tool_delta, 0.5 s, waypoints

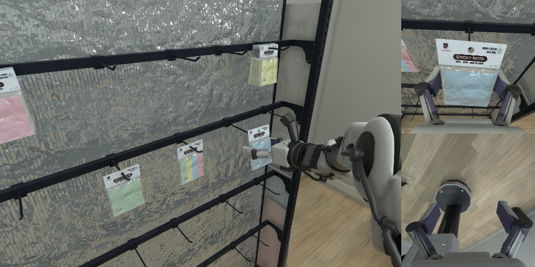R 679 211 291, 0 100 0, 99 0 -16, 96. L 157 363 650, -57 24 79, 81 0 58, 82. Camera 1383, -1 44 90, 100 2 0

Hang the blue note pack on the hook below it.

R500500500 L491499540500500500491
